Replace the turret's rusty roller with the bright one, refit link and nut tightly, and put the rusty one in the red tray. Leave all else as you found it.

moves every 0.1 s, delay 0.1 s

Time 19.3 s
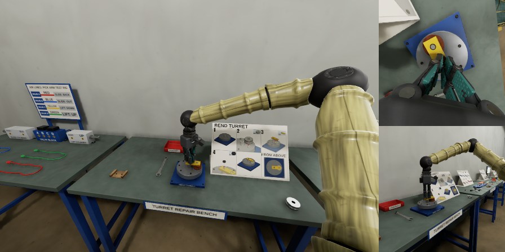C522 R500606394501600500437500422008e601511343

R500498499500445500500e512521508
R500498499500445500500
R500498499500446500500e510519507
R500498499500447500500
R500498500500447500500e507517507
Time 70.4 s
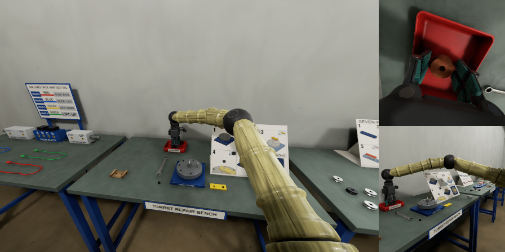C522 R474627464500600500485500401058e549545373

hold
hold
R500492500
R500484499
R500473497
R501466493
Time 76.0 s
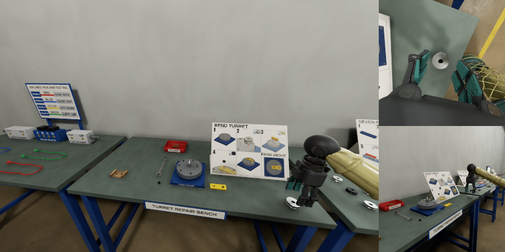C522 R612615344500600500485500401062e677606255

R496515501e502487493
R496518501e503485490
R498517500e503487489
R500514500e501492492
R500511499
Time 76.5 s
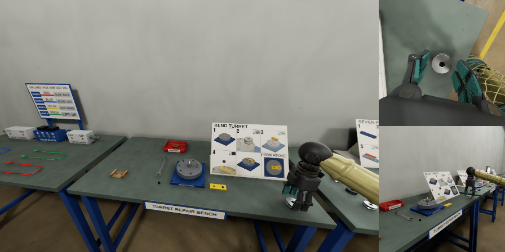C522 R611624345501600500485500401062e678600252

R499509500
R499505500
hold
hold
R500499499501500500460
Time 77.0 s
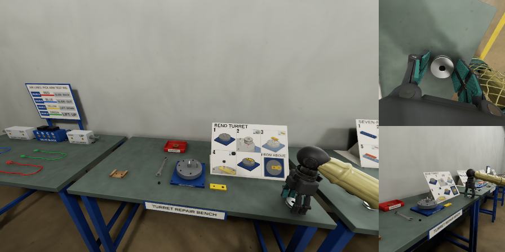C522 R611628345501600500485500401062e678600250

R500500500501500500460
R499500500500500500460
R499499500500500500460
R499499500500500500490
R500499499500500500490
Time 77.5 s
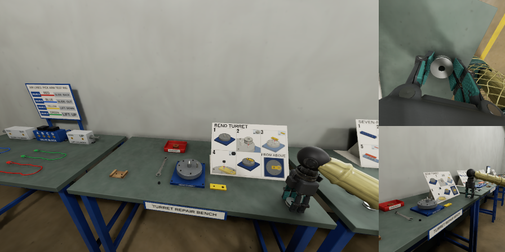C522 R611628345501600500485501401045e678600250

R500499500500500500490
R499499500
hold
hold
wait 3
R499493500
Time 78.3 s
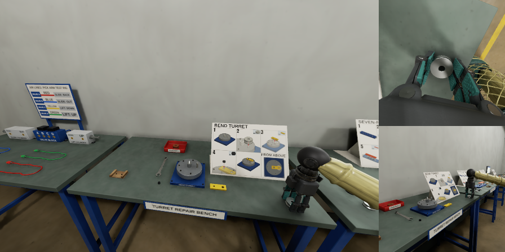C522 R611628345501600500485501401045e678600250

R498485500
R491474503
R483465507
R472463513
R463467517
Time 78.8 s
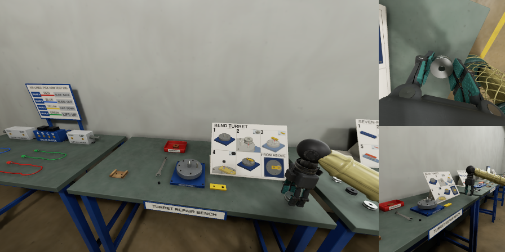C522 R607618346501600501485501401045e678598257

R457473519
R455478520
R454481521
R453484521
R452486521
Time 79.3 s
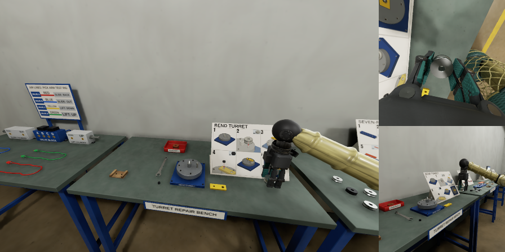C522 R586604357501600500485501401045e673586286

R452488521500500501500
R451489522
R451491522
R451492522
R451494522e469482544
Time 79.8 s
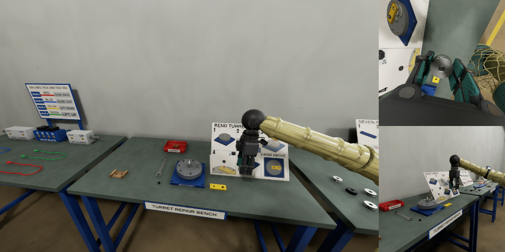C522 R560599369501600500485500401045e661572313

R451495522e466483543
R451497522e464484541
R451498522e462485539
R451500522
R451503522
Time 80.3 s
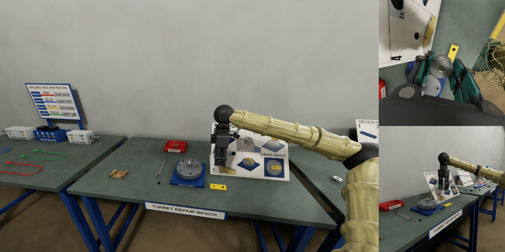C522 R534597381501600500485500401045e642563336

R454505522
R460510519e467497526
R469513514
R483515508
R495512503
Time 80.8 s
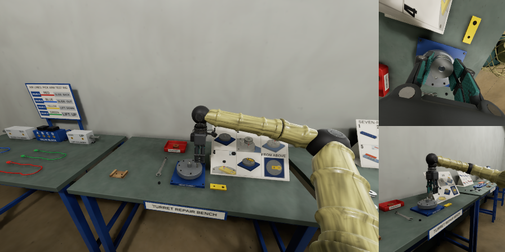C522 R511602392501600500485500401045e622559353

R500506500
hold
hold
hold
hold
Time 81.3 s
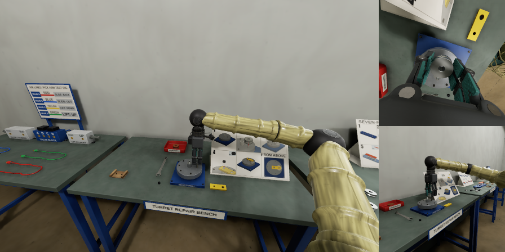C522 R510605392501600500485501401045e623559353

R500500499
R499500498499500501500
R499502498
R500503499
R500504500
R499504500
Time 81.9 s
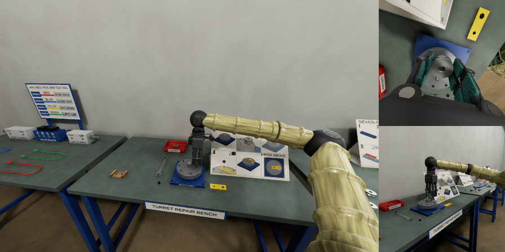C522 R510607392500600500485499401045e623560353

R499504499
R500504499
R500504499
R499504499
R499504499e500505501
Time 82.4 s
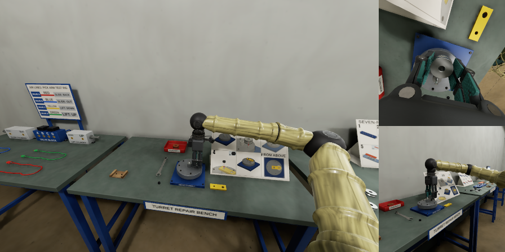C522 R510609392500600500485500401045e623561353

R500503499
R500504499
R499504499
R499504499
R500504499
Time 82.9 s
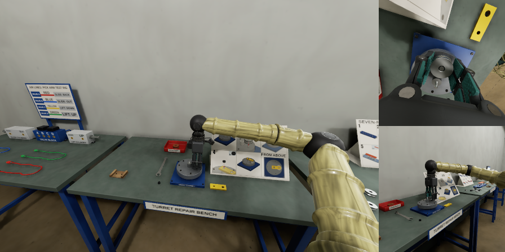C522 R510612392500600500485500401045e623562353

R500504499
R499504500500500500515
R499503500
hold
R500500499
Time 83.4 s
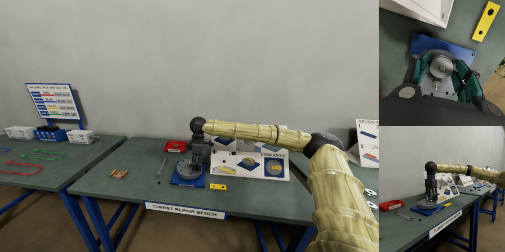C522 R510614392500600500485500401060e623563353

hold
hold
hold
R500492500
R500484500
R499477499e498494500
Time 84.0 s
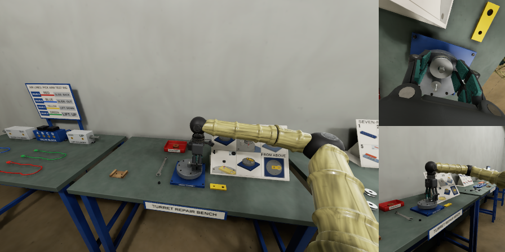C522 R510613392500600500485500401060e624562353

R500474498e498494500
R506474494
R514477487500499500484
R525490477
R534503470
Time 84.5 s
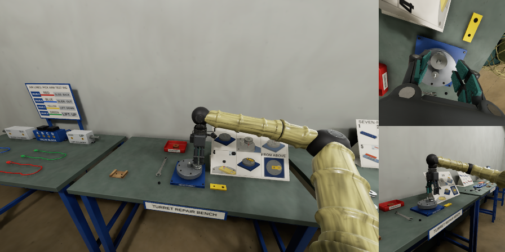C522 R514600388500600500486500401047e629559348

R538516467e537516471
R537524468e536521470
R532532472e531522472
R525534478
R515528486
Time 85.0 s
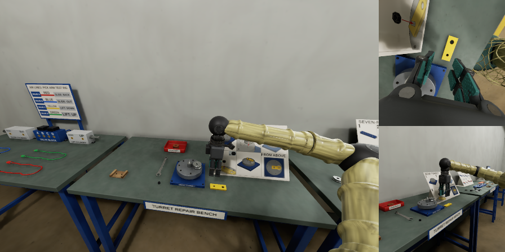C522 R531610373500600500486500401044e645567335

R507520493500500499500
R501510498
R499503500
hold
hold
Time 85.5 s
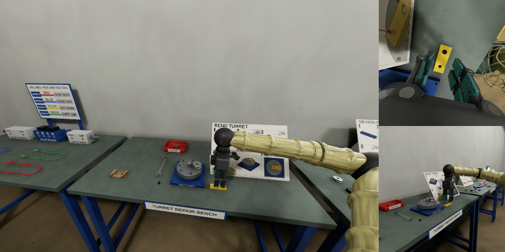C522 R536619369500600500486500401044e649571330

R499505500
R499511499
R499516499
R499517500
R499515500
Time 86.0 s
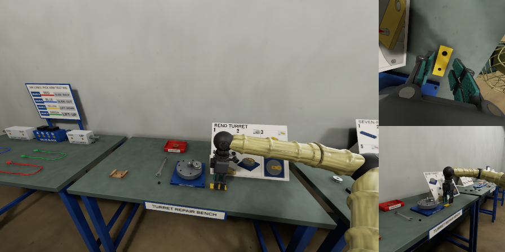C522 R536625369500600500486500401044e649572331

R499510499
R500505499
hold
hold
R499500500500500500460
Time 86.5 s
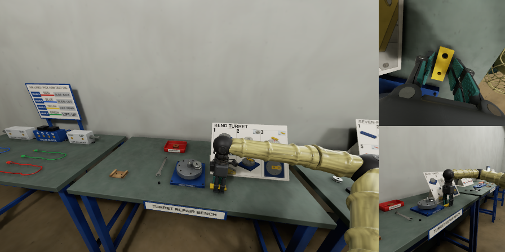C522 R536628369500600500486500401044e649573331

R499500500500500500460
R500499500500500500460
hold
hold
hold
R499492500
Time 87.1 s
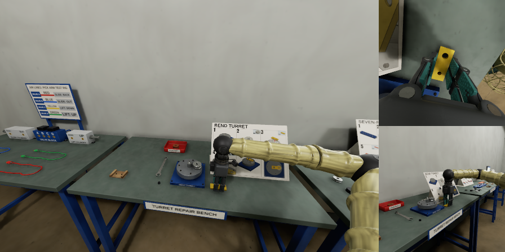C522 R536628369500600500486500401030e649573330

R498483500
R495469502e495493505
R490458506e491490510
R483454512
R476456518
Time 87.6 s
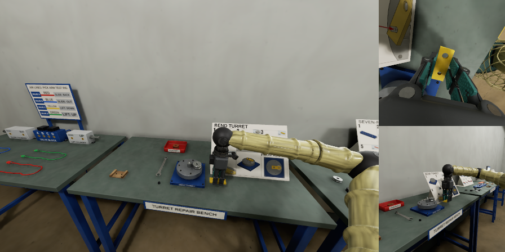C522 R534616371500600500486500401030e647570333

R469461523
R464468526
R460478529e461483530
R459487530e461489529
R463500527e465495525
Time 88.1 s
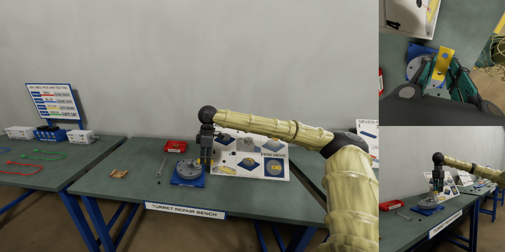C522 R517597384501600500486500401030e630558347

R471510521
R483516513
R493516505
R499510500
R500503499500501501500
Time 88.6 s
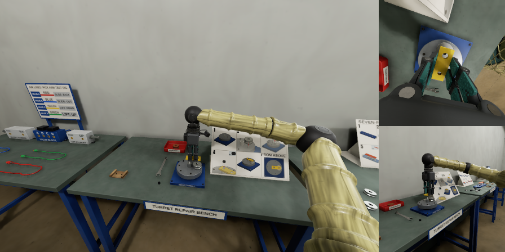C522 R504603393501600500486500401030e617558356

R500499500
R500499500500500500500
hold
R500500499
R499500498
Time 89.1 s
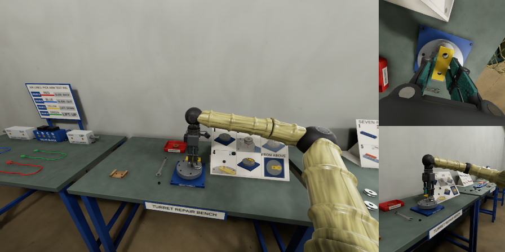C522 R505603393500600500485500401030e618558356

R499502499
R499504499
R499505500
R500504500
R500504499
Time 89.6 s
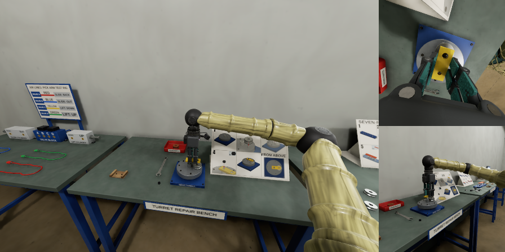C522 R504605393500600500485500401030e618558356

R500505499e500505501
R499505500
R499505500500500499500
R499504499
R499504499501500500512
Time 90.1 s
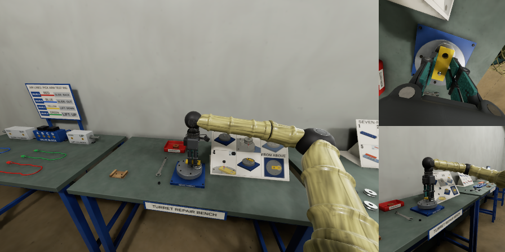C522 R504608393501600500485500401030e618560356

R500503500
hold
hold
hold
hold
R500493499
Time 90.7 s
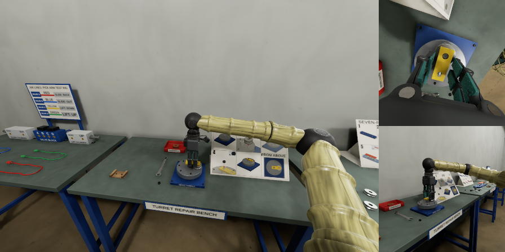C522 R504609393500600501485501401042e618560356

R499486499500499500500
R495480498500495500500
R488477496500490500500e489493505
R476480491500485500500e479493510
R463487487500481499490e470492515
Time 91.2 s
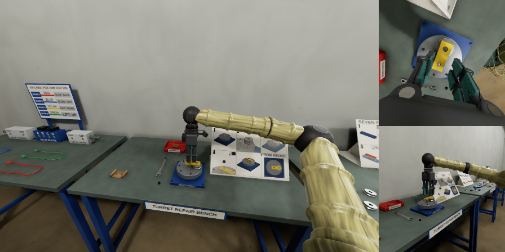C522 R499599391500600501499501400042e613556358

R455496484500478499500e463493518
R452503483500477500500e462497518
R454511483500477500500e462501517
R456517484500477500500e462504516
R457522485500477501500e464508515
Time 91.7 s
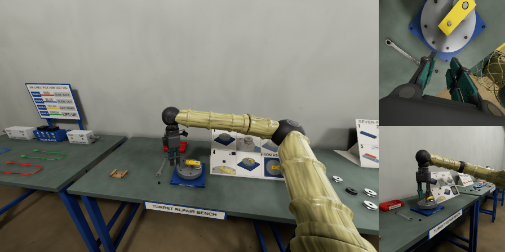C522 R477601384501600501536500407032e597554366

R460527486500478501500e466513514
R468531489500479501500e473514511
R477533492500481500500e479517509
R487527495500486500500
R495519497500491501500
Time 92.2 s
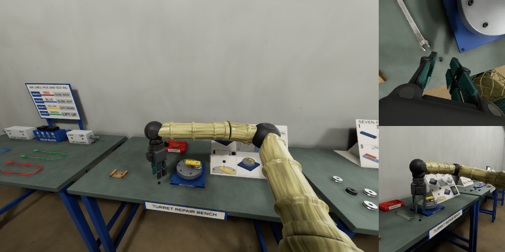C522 R460617378501600500569499427032e580561373

R500508500
hold
R500500500500500500500
R499500499
hold
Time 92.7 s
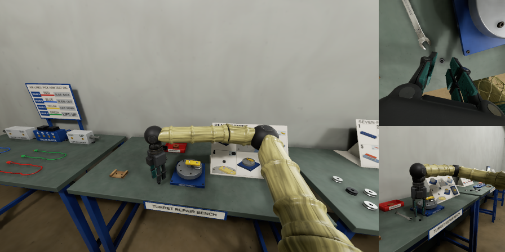C522 R460620378500600500573500431032e580563373

hold
R499506499500500500492
R499513498500499500500
R499516498e500508501
R500515500e501509501
